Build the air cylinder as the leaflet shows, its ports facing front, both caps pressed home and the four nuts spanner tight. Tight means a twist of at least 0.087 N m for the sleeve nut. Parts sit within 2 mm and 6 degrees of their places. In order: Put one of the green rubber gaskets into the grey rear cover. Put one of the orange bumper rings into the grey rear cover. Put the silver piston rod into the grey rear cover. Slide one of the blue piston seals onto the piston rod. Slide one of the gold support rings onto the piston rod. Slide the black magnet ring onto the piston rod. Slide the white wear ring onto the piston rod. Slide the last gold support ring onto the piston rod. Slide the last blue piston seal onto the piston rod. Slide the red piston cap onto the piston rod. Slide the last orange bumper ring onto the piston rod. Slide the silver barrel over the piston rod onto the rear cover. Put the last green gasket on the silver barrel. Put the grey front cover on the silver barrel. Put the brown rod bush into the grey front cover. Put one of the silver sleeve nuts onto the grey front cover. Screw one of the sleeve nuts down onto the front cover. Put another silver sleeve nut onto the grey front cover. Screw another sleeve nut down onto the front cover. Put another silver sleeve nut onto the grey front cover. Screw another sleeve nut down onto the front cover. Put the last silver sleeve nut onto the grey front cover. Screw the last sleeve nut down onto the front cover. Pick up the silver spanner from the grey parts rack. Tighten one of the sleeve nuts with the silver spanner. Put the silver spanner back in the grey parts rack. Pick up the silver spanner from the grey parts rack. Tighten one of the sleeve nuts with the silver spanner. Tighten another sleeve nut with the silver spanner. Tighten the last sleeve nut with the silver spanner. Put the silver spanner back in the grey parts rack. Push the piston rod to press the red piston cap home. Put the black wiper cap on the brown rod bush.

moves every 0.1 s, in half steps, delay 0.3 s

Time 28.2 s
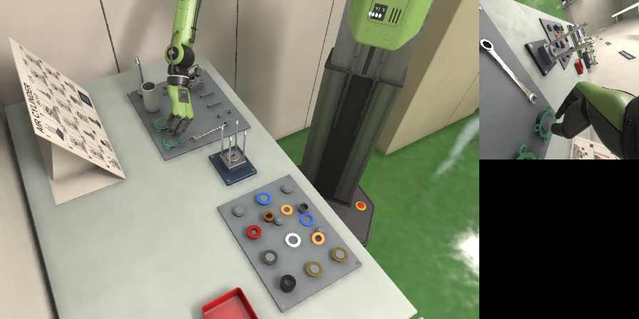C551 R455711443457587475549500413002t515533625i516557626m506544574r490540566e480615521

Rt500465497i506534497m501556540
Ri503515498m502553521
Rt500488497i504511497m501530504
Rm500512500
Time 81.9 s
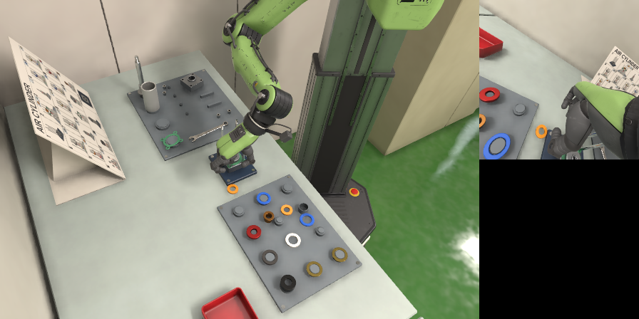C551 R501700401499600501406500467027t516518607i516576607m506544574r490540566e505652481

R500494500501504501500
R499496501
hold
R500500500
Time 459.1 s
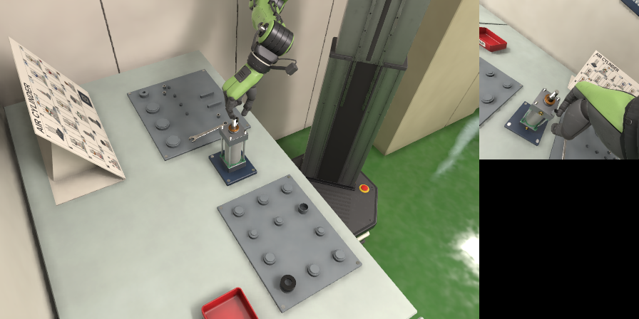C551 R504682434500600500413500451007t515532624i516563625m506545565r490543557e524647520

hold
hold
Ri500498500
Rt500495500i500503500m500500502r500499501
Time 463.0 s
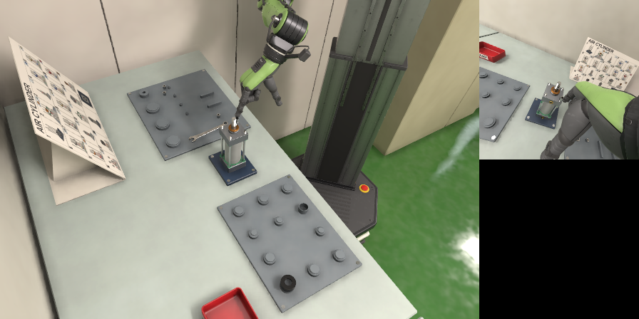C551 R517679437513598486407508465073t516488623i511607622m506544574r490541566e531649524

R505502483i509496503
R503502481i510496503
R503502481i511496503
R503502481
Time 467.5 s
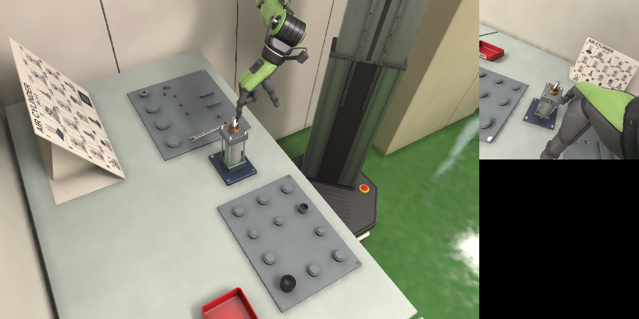C551 R516681437512598486407507465068t516488623i516598625m506544574r490541566e529648526

Ri499505499
Ri499509498
Ri499509498
R501500501i499509497
R500500500499500499500i499509497
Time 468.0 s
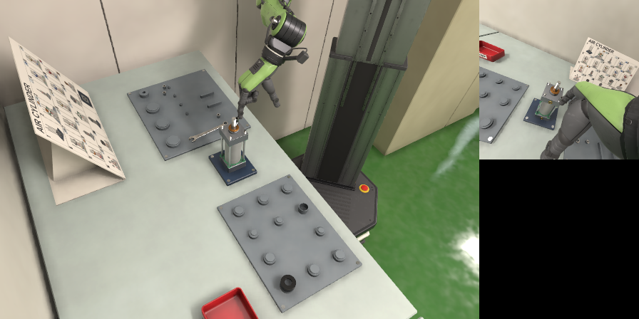C551 R516681437512598486407507465068t516488623i516598626m506544574r490541566e529648526

Ri499509496
R499500499i499510496
Ri499511496
Ri500511495
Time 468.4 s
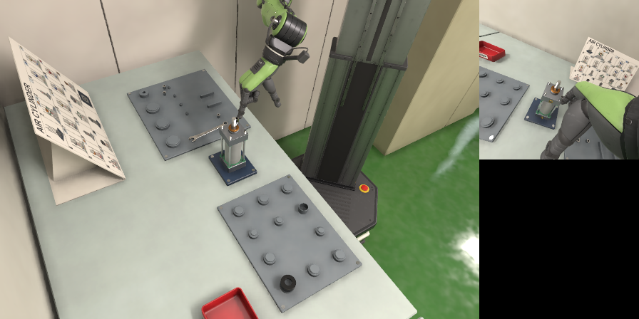C551 R517681437512598486407507464070t516488623i515601625m506544574r490541566e530648526

Ri501509496
hold
hold
R504500498i502505498
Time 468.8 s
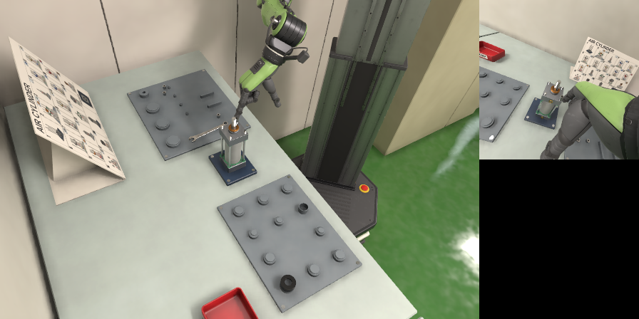C551 R516681437512598486407507465073t516488623i514607623m506544574r490541566e530648526

R505500497501500499500
R507498495i503504498
R505498494i503504499
R507500493500498500500i503503499
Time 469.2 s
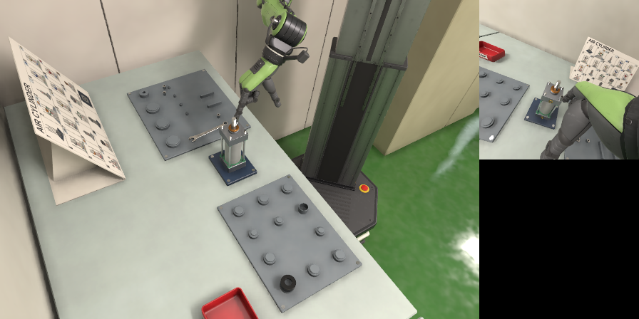C551 R517681437513598486407507465073t516487623i514608623m506544574r490541566e530648526

R507500490499498499500
R508498488i505501500
R506498487
R505500486i507501500
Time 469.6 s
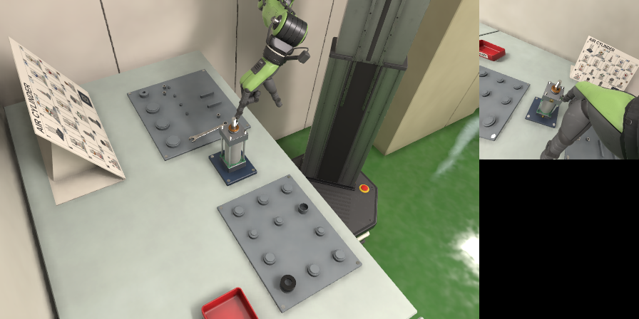C551 R518681437514598487407508465074t515487623i512608622m506544574r490541566e531649525

R503500484
R503500481i509503500
R503500481i510504500
R502502480
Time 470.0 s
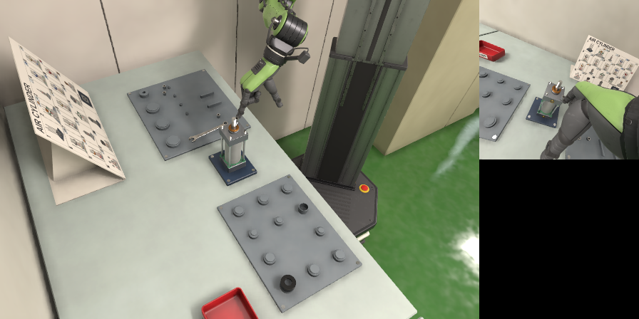C551 R517680437514598487406509466072t516487623i511604623m506544574r490541566e532650523

R502502477i512505499
R504502474i513507499
R507502471i514508498
R505498470i515510498
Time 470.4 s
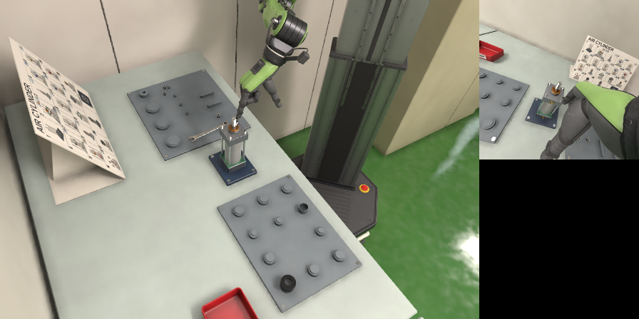C551 R517680436513598487406508467070t516487623i511601624m506544574r490541566e531650522

R503494470i516511497
R500494473497492503500i517513497
R497494479496492504500i518515496
R496496480i519517495
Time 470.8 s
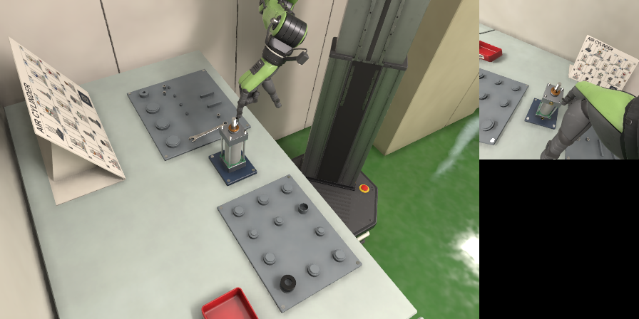C551 R516680436514598488406509468069t516488623i511599625m506544574r490541566e531651520

R496498480i518519493
R496500478i518521492
R496502478495492503500i518523491
R495504479i517525491
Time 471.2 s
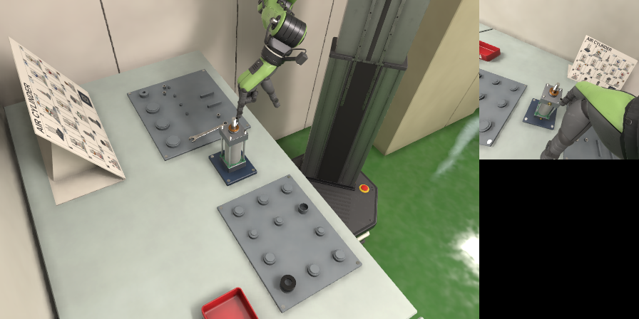C551 R515680436512598488405508469067t516488623i515596626m506544574r490541566e530650521

R496506480
R496508480i515524492
R495508482i514523492
R496508483i513522493
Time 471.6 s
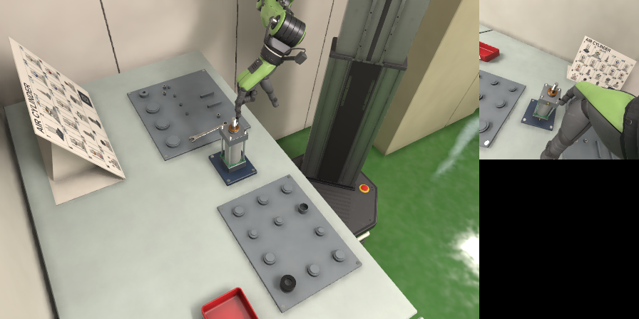C551 R515680437511599487405507468067t516488623i518596625m506544574r490541566e529649523

R502508489500494500500i511509496
R507504504i492493504
R509498514i487489505
R508498512i487488505
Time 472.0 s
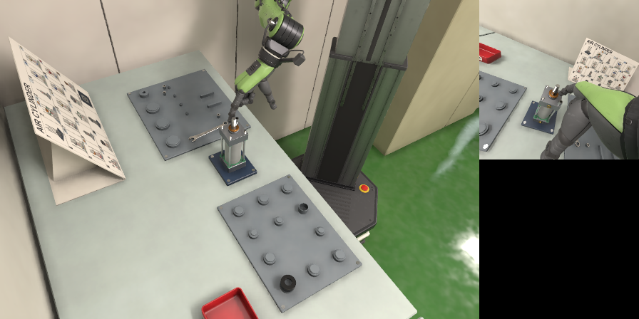C551 R513681435511598487406506466078t516487623i531617618m506544574r490541566e529648523

R506500505i493494502
R507500501i497493502
R508500500i498494502
R509500505500500500500
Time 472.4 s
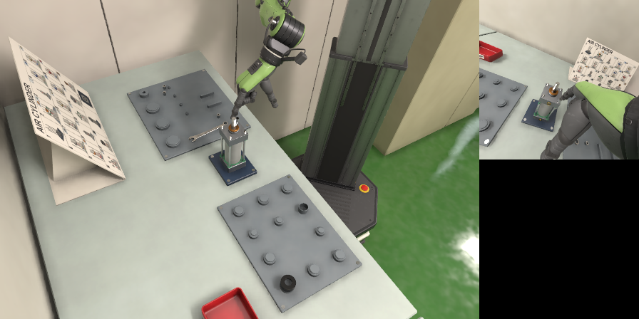C551 R515681437511598486406506465074t515487623i516609623m506544574r490541566e529648525

R508500510
R503500508
Ri501502500
hold
